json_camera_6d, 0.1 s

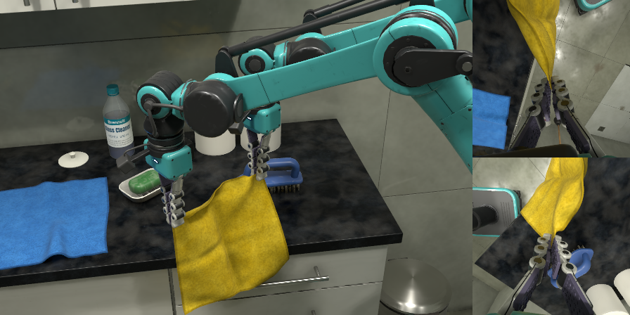R 48 27 1250, 3 85 53, -67 -38 64, 3. L -117 111 1125, 3 85 53, 63 39 -67, 3. Camera 845, -3 -84 -54
{"right": {"position": [0.048, 0.027, 1.250], "rotation": [-0.741, 0.373, -0.558, -0.671, -0.377, 0.639], "gripper": 0.003}, "left": {"position": [-0.117, 0.111, 1.125], "rotation": [0.774, -0.358, 0.523, 0.633, 0.393, -0.667], "gripper": 0.003}}

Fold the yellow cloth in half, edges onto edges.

{"right": {"position": [0.006, 0.028, 1.307], "rotation": [-0.740, 0.372, -0.560, -0.672, -0.384, 0.633], "gripper": 0.000}, "left": {"position": [-0.158, 0.112, 1.182], "rotation": [0.775, -0.356, 0.523, 0.632, 0.401, -0.663], "gripper": 0.005}}
